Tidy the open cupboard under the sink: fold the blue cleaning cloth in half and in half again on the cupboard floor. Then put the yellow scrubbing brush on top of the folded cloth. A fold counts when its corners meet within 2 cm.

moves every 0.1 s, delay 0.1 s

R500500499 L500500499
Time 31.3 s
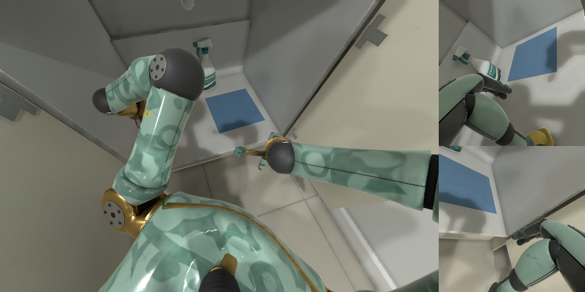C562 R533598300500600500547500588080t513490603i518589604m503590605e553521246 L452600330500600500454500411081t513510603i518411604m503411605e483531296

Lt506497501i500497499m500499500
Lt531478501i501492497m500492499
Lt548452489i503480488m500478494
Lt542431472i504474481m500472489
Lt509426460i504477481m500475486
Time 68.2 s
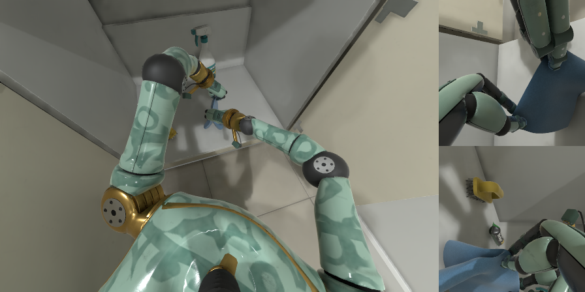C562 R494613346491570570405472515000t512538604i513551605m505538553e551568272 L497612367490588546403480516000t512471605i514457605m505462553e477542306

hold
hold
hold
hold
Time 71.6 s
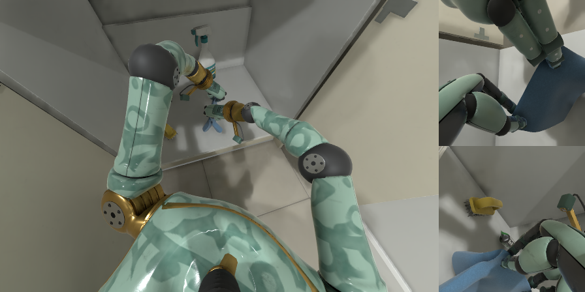C562 R493610341487587548406473523000t512538604i513551605m505538553e543558271 L496610362490588546403480516000t512471605i514457605m505462553e475537303

hold
hold
R503508494 L503508494
R507516490501500500500 L506515490
R513517493503500500500 L512516494
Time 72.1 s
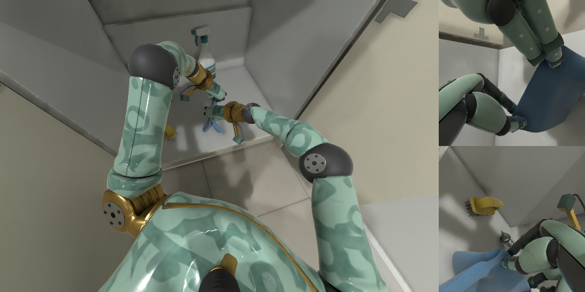C562 R494612340487587548406473523000t512538604i513551605m505538553e545558271 L497611362490588546403480516000t512471605i514457605m505462553e475537303

R518514499505500499500 L518514500
R519513503505500499500 L520513504
R519513505505500499500 L520512506
R518512508506500499500 L518511509
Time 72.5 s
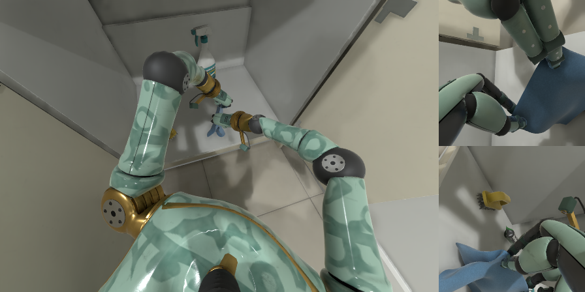C562 R500618340488584553406473521000t512538604i513551605m505538553e553563272 L504618361489588546403480516000t512471605i514457605m505462553e479541304

R518512510506500499500 L517511511
R517512509506500499500 L517512511
R518513508506500499500 L517512510
R517513507506500499500 L518513509501500499500
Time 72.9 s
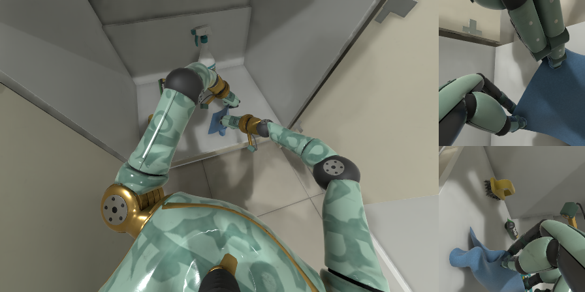C562 R508624344489579561406472519000t512538604i513551605m505538553e558572271 L511623366489588546403480516000t512471605i514457605m505462553e484550307

R516513506506500499500 L517513507
R510508503 L510507503
R504502500
hold
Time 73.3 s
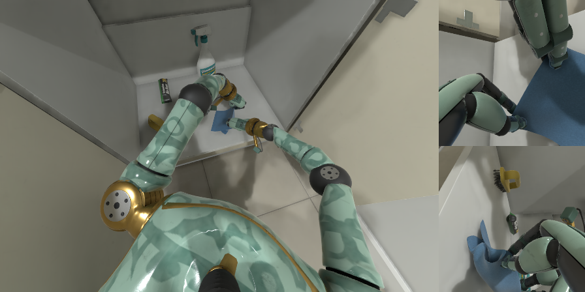C562 R514629347490574566405472517000t512538604i513551605m505538553e559579270 L518628369490588546403481516000t512471605i514457605m505462553e487559309

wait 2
L500500499
hold
R499499498
hold
R500499499
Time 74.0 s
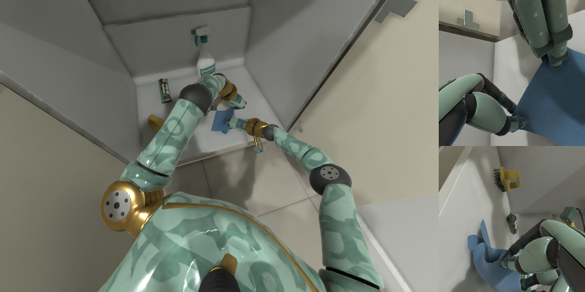C562 R515629347490574566405472517000t512538604i513551605m505538553e559579270 L518628369490588546403481516000t512471605i514457605m505462553e487559309

hold
hold
hold
R508498497501500500500 L507498498502500498500
R516496497502500499500 L515496497505500497500
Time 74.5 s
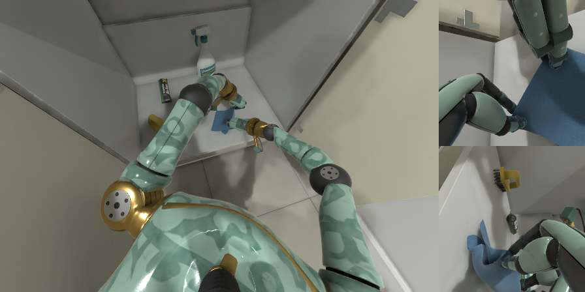C562 R515629347490574566405472517000t512538604i513551605m505538553e559579270 L518628369490588546403481516000t512471605i514457605m505462553e487559309

R518496497503500499500 L517496497506500496500
R518496496 L517496496506500495500
R519498496502500500500 L518498496505500496500
R519500496503500500500 L518500496504500497500
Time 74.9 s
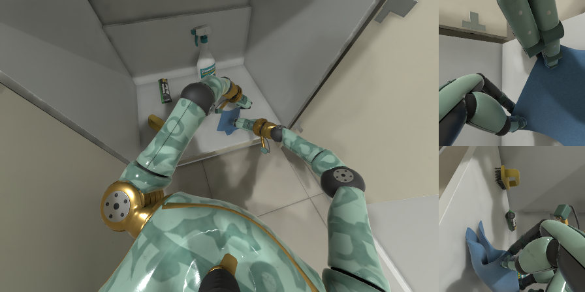C562 R522627347490572569405472516000t512538604i513551605m505538553e565578268 L525627368495585553402485514000t512471605i514457605m505462553e489557307

R518501496 L518501496503500497500
R517501497502500499500 L517501497503500497500
R511501498 L510500498
R504500498
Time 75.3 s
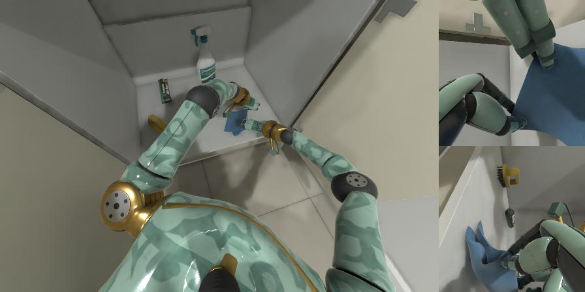C562 R530627346491570571405472515000t512538604i513551605m505538553e570579266 L533627367499582557402489514000t512471605i514457605m505462553e491558306

hold
L499500499
R500500499 L500501499
R503505499 L503505499501499499500
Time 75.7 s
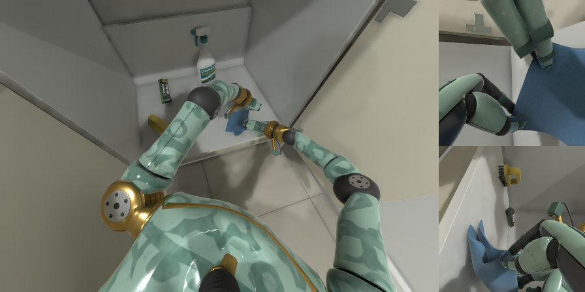C562 R531627345491570571405473515000t512538604i513551605m505538553e571579265 L534627367499582557402489514000t512471605i514457605m505462553e492559306

R506511498501500500500 L506511499502499499500
R508513498 L508514498502500499500
R509513498501500500500 L508513498503500498500
R508513498501500500500 L508513498
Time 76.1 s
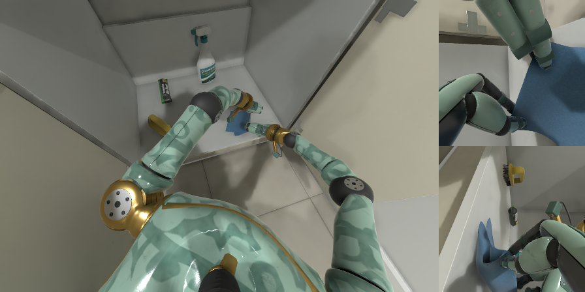C562 R534632345491569572405472515000t512538604i513551605m505538553e571583265 L537632367500580560401490513000t512471605i514457605m505462553e492562306

R508513498 L508513499502500499500
R509513498 L508513498503500499500
R509512498 L508512498503500499500
R511509497 L510510498502500500500
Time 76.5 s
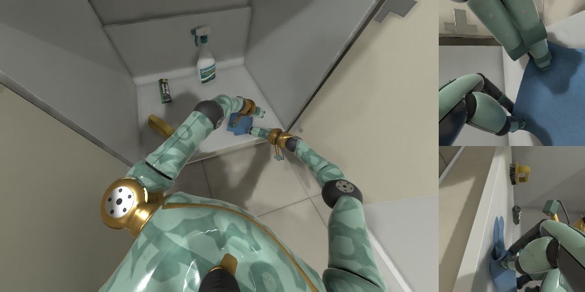C562 R538638345491568572405472514000t512538604i513551605m505538553e569588264 L541637367501578562401492512000t512471605i514457605m505462553e493569307

R512506497 L512507498
R508503498 L508503498
hold
R500500498
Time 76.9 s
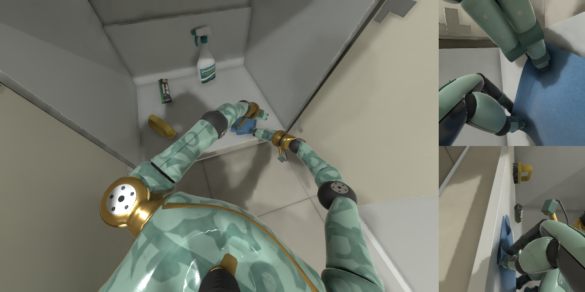C562 R542640345491568572405472514000t512538604i513551605m505538553e568590264 L545640366501577563401491512000t511471605i514457605m505462553e496575305

hold
Lt503484494
Lt502492497i501507497m500501502
Lt501507500i499489501m500500505
Lt502518500i499476500m500502507
Lt501520500i499477500m500502505
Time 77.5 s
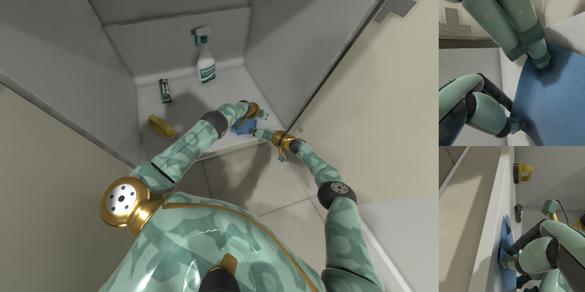C562 R542641345491568572405472514000t512538604i513551605m505538553e569591264 L545640367501577563401491512009t512477605i513448606m505463558e496576305

Lt501514499i500483499m500501503
Lt500506499i500493499m500499503
Lt500501500
hold
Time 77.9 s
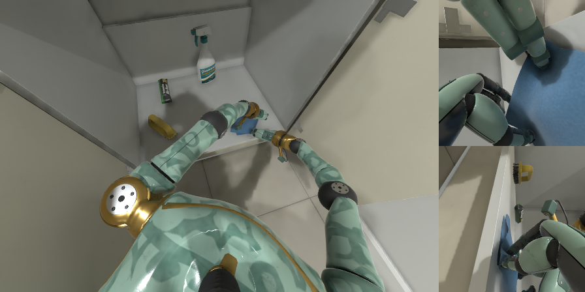C562 R542640345491568572405472514000t512538604i513551605m505538553e569590264 L545640367501577563401491512030t513490604i513431605m505464562e496576305

hold
L499499498
hold
L499498498
hold
L499497498
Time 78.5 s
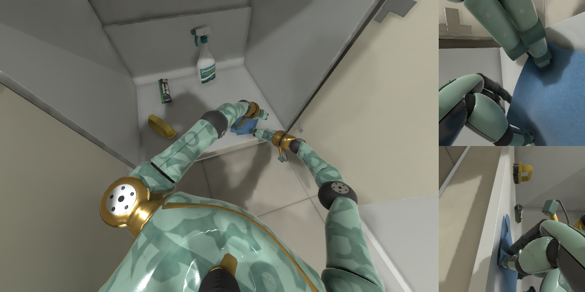C562 R542640345491568572405472514000t512538604i513551605m505538553e569590264 L545639366501577563401491512030t513490605i513431605m505463563e496575305

L499494497
L499491496
L499486495
L496483493499501501500e496478500
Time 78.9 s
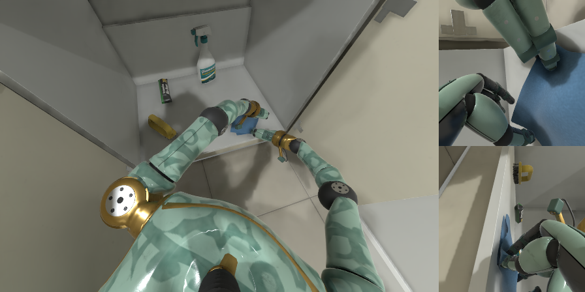C562 R542640345491568572405472514000t512538604i513551605m505538553e569590264 L545637366501577563401491512030t513490605i513431605m505463563e496572305

L482486492496504503500
L467491491493508505500
L460493489492510506500
L458495486492511506500
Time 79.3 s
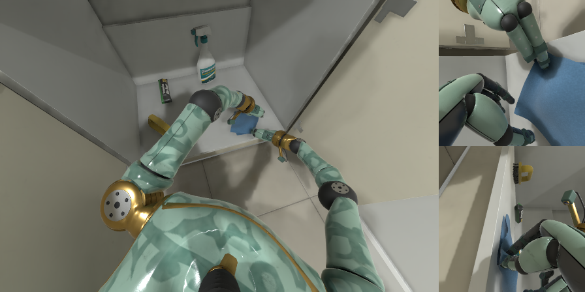C562 R542640345491568572405472514000t512538604i513551605m505538553e569590264 L536631362502582558403487521030t513490605i513431605m505463563e492561306

L459498481493511504500
L462501477493511503500
L470506471493511503500e481489504
L478511468494511503500
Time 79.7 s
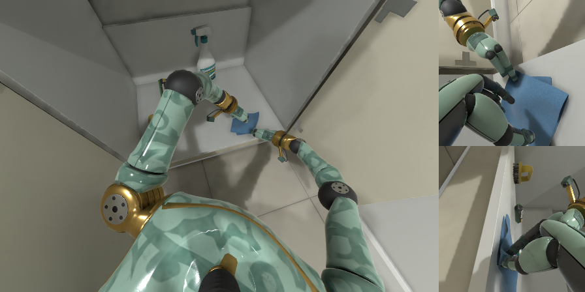C562 R542640345491568572405472514000t512538604i513551605m505538553e569590264 L520631353506587548409485538030t513490605i513431605m505463563e483551308

L488508478496507501500
hold
hold
L500500500500500501500
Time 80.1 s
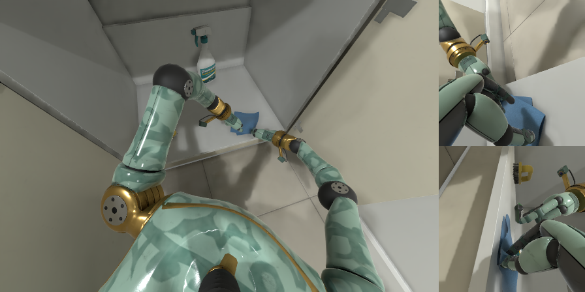C562 R542640345491568572405472514000t512538604i513551605m505538553e569590264 L516634346509590544412486546030t513490605i513431605m505463563e478548309

hold
hold
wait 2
L498509500
L497517500
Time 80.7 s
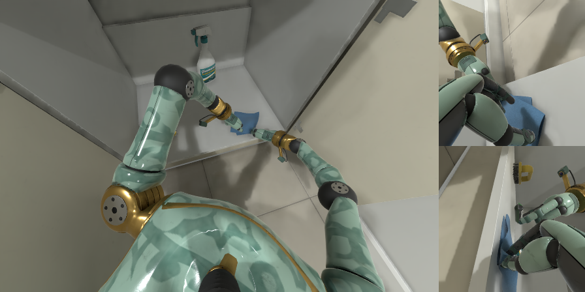C562 R542640345491568572405472514000t512538604i513551605m505538553e569590264 L516634346509590543413486546030t513490605i513431605m505463563e478549309

L498515500
L499510499
L499507499
L500505499
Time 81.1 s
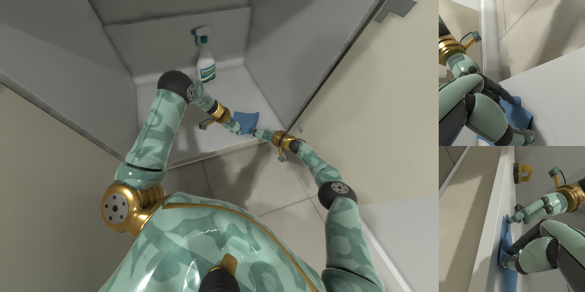C562 R542640345491568572405472514000t512538604i513551605m505538553e569590264 L515640346509590543413486546030t513490605i513431605m505463563e478553311

hold
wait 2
L500501500
hold
R502500499 Li500499501
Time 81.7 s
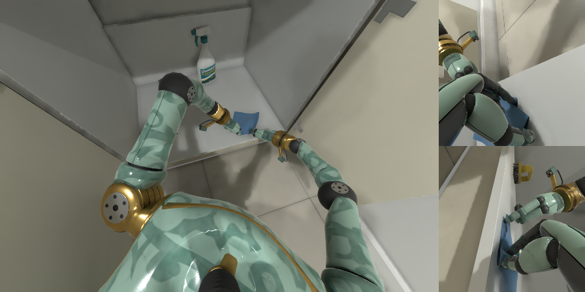C562 R544641344491568572405472514000t512538604i513551605m505538553e570591263 L517641346509590543413486546030t513490605i513432605m505463563e480555310

R504499499
R506499498
R507499498
R507499499 L499502499
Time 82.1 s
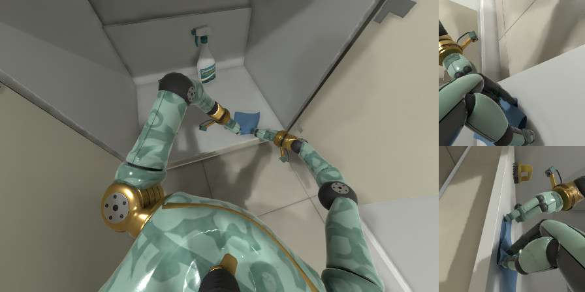C562 R546640344491568572405472514000t512538604i513551605m505538553e571591263 L517641346509590543413486547030t513490605i512432606m505463563e480555311

R507499499
R506499498 Li501499500
R505499498 L500502500
hold
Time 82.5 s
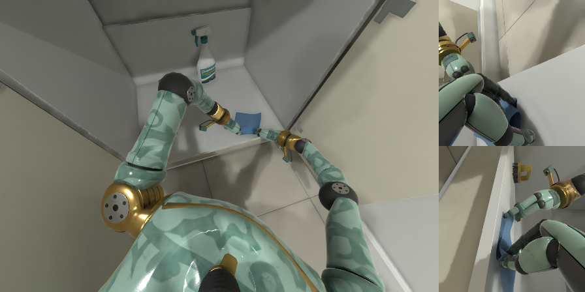C562 R548640344491568572405472514000t512538604i513551605m505538553e571591263 L517641346509590543412486546030t513490605i512431606m505463563e479555311

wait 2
Li502499500
hold
R500500499
Rt501509496i502488496m500500501
Rt501494500i501500499m500498503 L499501499
R499499499t501480501i500513500m500500505
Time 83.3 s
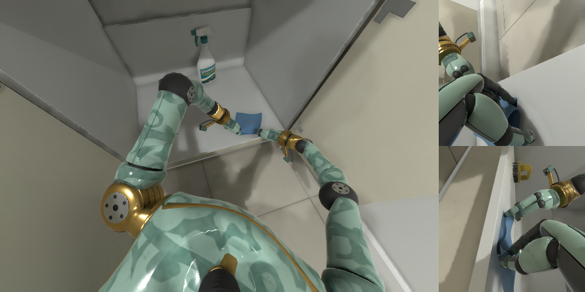C562 R549640344491568572405472514000t512538604i513551605m505538553e571591263 L517641346509590543412486546030t513490605i513431605m505463563e479555311

Rt500475501i499518501m500499505 Li501500500
Rt500478500i499516501
Rm500500505
Rm500500504
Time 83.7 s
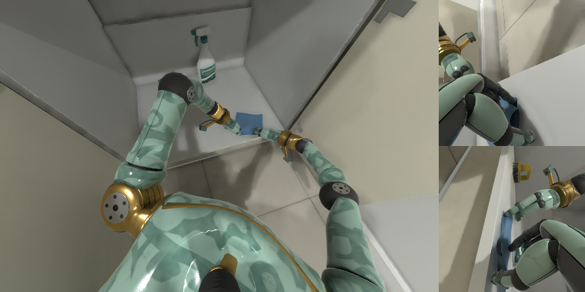C562 R549640344491569572405472514027t513512605i513568606m505536559e571591263 L517641346509590543412486546030t513490605i513431605m505463563e479555311

hold
hold
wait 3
R500498498 L499500499i501501500
R500497498 L499499499
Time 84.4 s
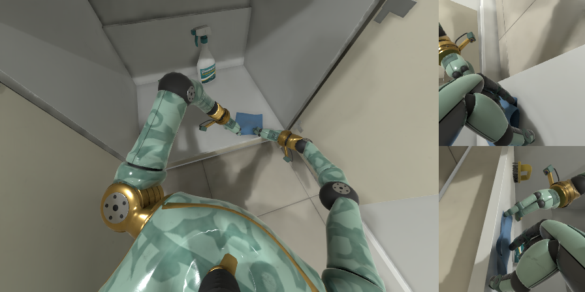C562 R549640344491568572405472514029t513510605i513569606m505537562e571591263 L517641345509590543412486546030t513490605i513431605m505463563e479555311

R500496497 L500496499
R500494495 L500493497
R500490492 L499488495
R501486488 L498483493i499500500
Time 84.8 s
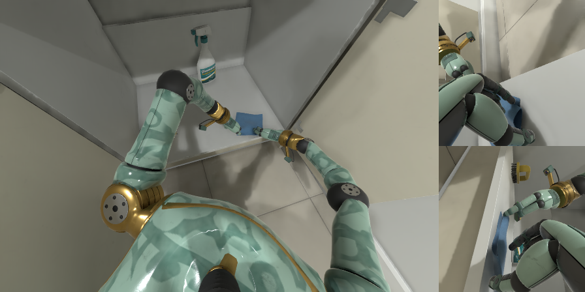C562 R547637343491569572405472514030t513510605i513569606m505537562e572588262 L515639345509590543413486546030t513490605i514432605m505463563e478553310

R502485488499501500500 L489484496498497500500
R503489491496502501500 L473489502493491501500
R503492495494502501500 L462493507489487501500
R503492495494502501500 L460493507489486502500
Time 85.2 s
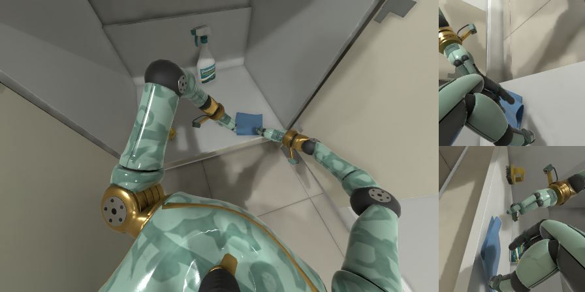C562 R550633338492571570406472518030t513510605i513569606m505537562e582583258 L509633344504592538409488539030t513490605i513432605m505463563e477547308

R502492495494503501500 L462492507490485502500e487498501
R503493495494503500500 L463491506490485502500
R504493494494503500500 L464491505490485501500
R504493494494503501500 L466490505491485501500
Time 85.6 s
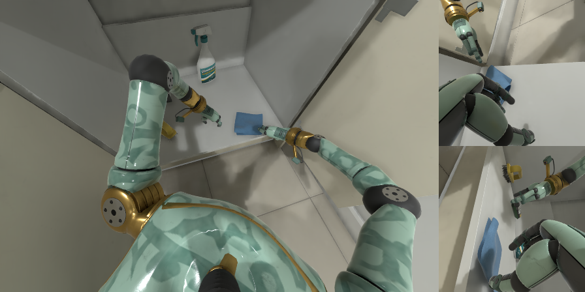C562 R550629337494577563407474524030t513510605i513569606m505537562e582576258 L490629348496597522402491520030t513490605i513432605m505463563e469544309

R503493494494503501500 L468490505492484502500
R502493494495503500500 L469489504492484502500
R503493493495504500500 L470488504492484501500
R503493493495504500500 L471488504492484501500
